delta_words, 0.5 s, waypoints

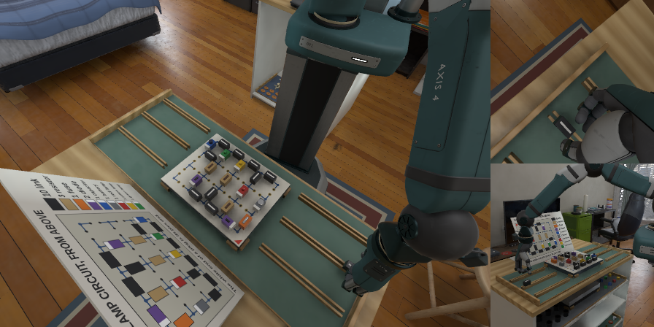R 282 504 116, 35 80 49, -46 60 -66, 13, tips 15 48 121, 23 75 98, 5 78 104. Base. Camera 599, 4 83 56, 100 -5 0

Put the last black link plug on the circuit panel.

R right 3 down 30 near 1 cw 1 close 1t500500500i500500500m500499500 B500500500
